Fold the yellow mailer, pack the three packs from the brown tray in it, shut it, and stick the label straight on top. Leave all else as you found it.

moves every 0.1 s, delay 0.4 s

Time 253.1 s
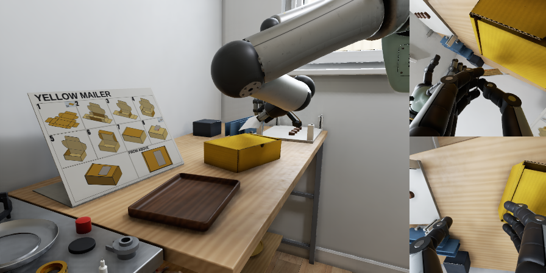C511 R564532541509599513447516417092t500444645i523554647m500554646r477554647e626431539 L553532503475541588425548456000t500508645i523501645m500495647r477498646e517496381

hold
hold
Lt500500499i500494502m500499499r500494502
Li500493503m500497500r500493503
Li500493503
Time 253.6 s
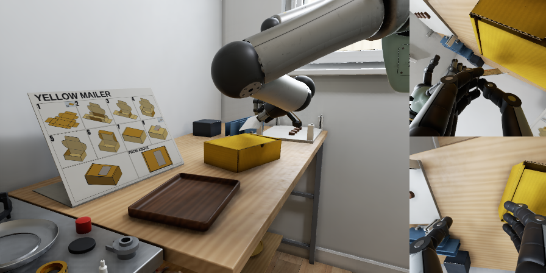C511 R564532541508599513447516417092t500444645i523554647m500554646r477554647e626431540 L553532503475541588425548456000t500508645i523501645m500495647r477500645e517496381

Lt500499499i500494502r500494502
Li500495501r500495501
Li500495501r500495501
Lr500496501
Lt500500501
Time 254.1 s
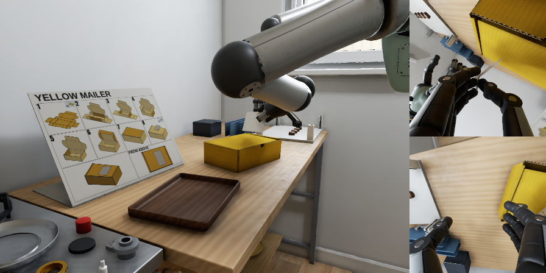C511 R564532541508599513447516417092t500444645i523554647m500554646r477554647e626431540 L553532503475541588425549456000t500508644i523495648m500492647r477493648e517496381

hold
hold
Lt500500501
hold
hold
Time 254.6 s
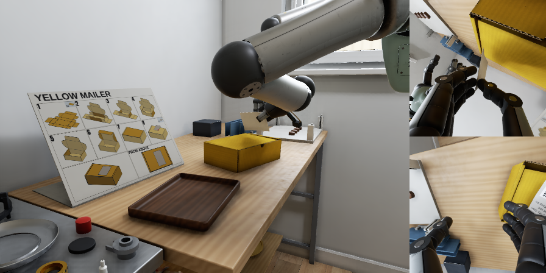C511 R564532541508599513447516417092t500444645i523554647m500554646r477554647e626431540 L553532503475541588425548456000t500508644i523489649m500492648r477488649e517496381

Lt500501500
L500502498502500499500
L496508494507501498500t500501499
L493512490511501497500t500500498
L492512488512501497500
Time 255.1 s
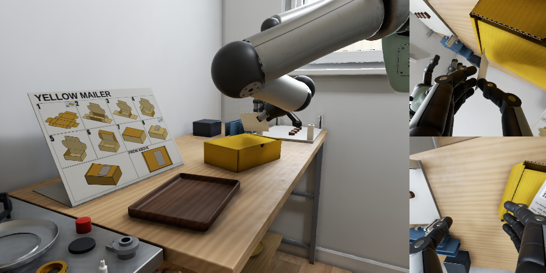C511 R564532541508599513447516417092t500444645i523554647m500554646r477554647e626431540 L553532503475541588425548456000t500508645i523489649m500492648r477487649e517496381

R498500496500501500500 L493512489511501497500t500499498
R492504490500503500500 L496512493508500497500t500499499
R486507484500505500500 L498511497504500497500t500498500
R484507481500506500500 L498509498t500497501
R484507480500506500500 L497508496t500495500
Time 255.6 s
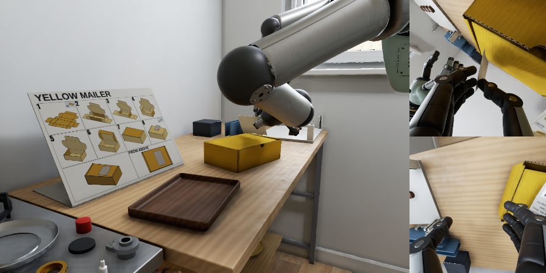C511 R564532541508599513447516417092t500444645i523554647m500554646r477554647e625431539 L549537499478528593427558465000t500509643i523489649m500492648r477487649e520500371

R484507481500505500500 L496508494501500500500t500495500
R484509482500504501500 L497508495t500498500m500500499e499497498
R485511483 L497508495501500499500t500501501m500500499
R487510487 L498507497t500504502
R494506493500500500500 L500504499t500507502m500499500
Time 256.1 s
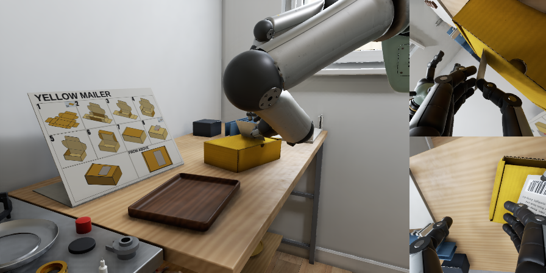C511 R555536532510599512439516422092t500444645i523554647m500554646r477554647e615437532 L547542497479524595429563469000t500506643i523489649m500490648r477487649e522501369

L501500500t500506501m500499500
Lt500504500
Lt500502499
Lt500499498
Lt500496497
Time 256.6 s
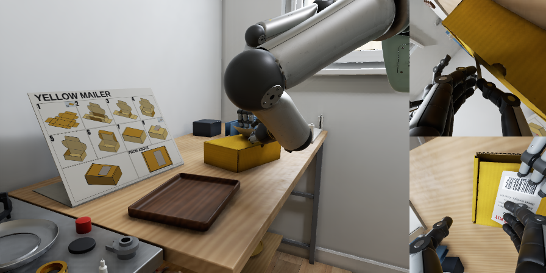C511 R548541525510599512437516424092t500444645i523554647m500554646r477554647e609441526 L545546495479523595429564470002t500509645i523488649m500489647r477487649e522501369

L500499500t500493497
Lt500492497
Lt500494500
Lt500495500
Lt500498501
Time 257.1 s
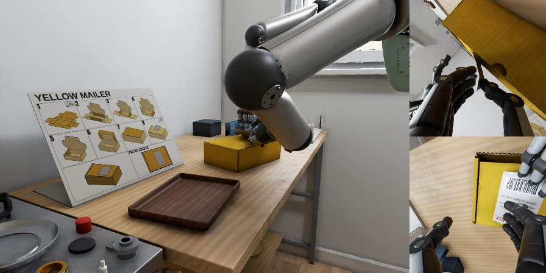C511 R549541525510599512437516424092t500444645i523554647m500554646r477554647e610441527 L545546495479523595429564469003t500509643i523488649m500489647r477487649e522500368

Lt500502502m500499500
R502503500 Lt500507503
R502508501 Lt500509503
R503511501
R503511501 Lt500506501
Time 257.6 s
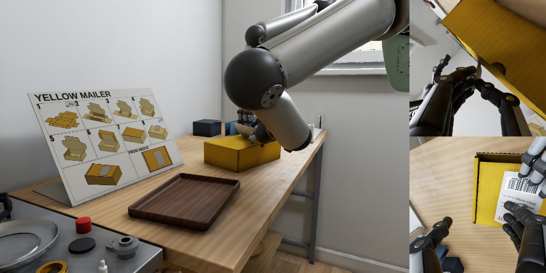C511 R549541525510599512437516424092t500444645i523554647m500554646r477554647e610441527 L545546495479523595429564469000t500503643i523488649m500487648r477487649e522500368

R501495500 Lt500504500
Lt500500498
Lt500496497
Lt500492496
Lt500490496
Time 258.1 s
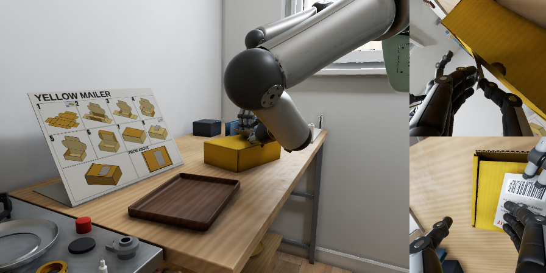C511 R549545525510599512437516424092t500444645i523554647m500554646r477554647e609443527 L545546495479523595429564469007t500512646i523488649m500487648r477487649e522500368

Lt500492498
Lt500495500
hold
Lt500501502
Lt500506503
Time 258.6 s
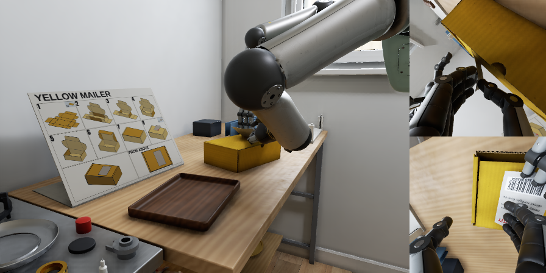C511 R549543525510599512437516424092t500444645i523554647m500554646r477554647e609442527 L545546495479523595429564469000t500505642i523488649m500487648r477487649e522500368

Lt500510504m500499500
hold
Lt500508502
R502500500 Lt500505500
R503505501 Lt500501499
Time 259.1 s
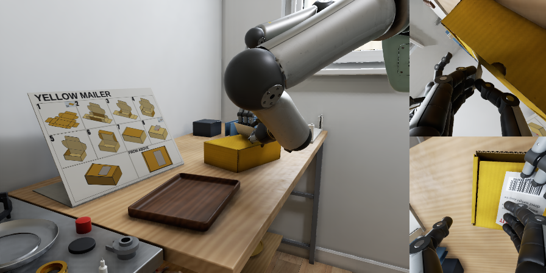C511 R549543525510599512437516424092t500444645i523554647m500554646r477554647e609442527 L545546495479523595429564469001t500505644i523488649m500487648r477487649e522500368

R504511502 Lt500496497
R504513502 Lt500491496
R503513502 Lt500489495
R503509502 Lt500491497
R502504501 Lt500493498
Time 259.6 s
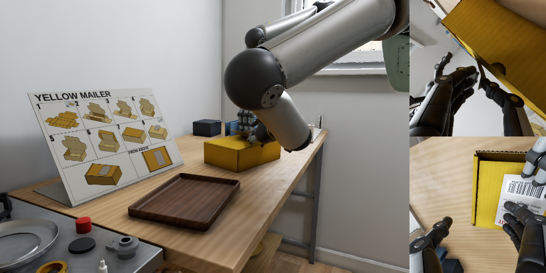C511 R549545525510599512437516424092t500444645i523554647m500554646r477554647e609444527 L545546495479523595429564469010t500513646i523488649m500486648r477487649e522500368

R502502500 Lt500496501
Lt500499501
Lt500503503
R502502500 Lt500508503
hold
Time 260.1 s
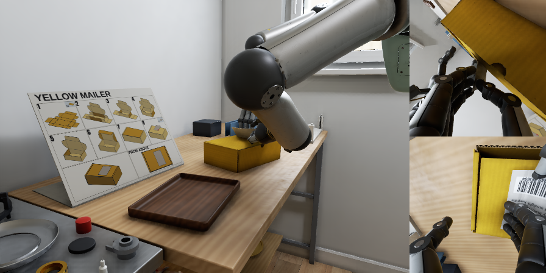C511 R550549526510599512437515424092t500444645i523554647m500554646r477554646e609446528 L545546496479523595429564469000t500504642i523488649m500486648r477487649e522500369

Lt500505500
Lt500503499
R502502500 Lt500502498
Lt500500498
Lt500497498
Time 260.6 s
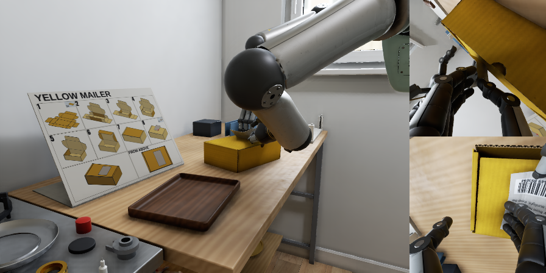C511 R550549526509599512437515424092t500444645i523554646m500554646r477554646e609446528 L545546495479523595429564469006t500509646i523488649m500486648r477487649e522500368

R503502501 Lt500494498
Lt500493499
Lt500495500
Lt500495500
Lt500503501i500503497m500506499r500504497
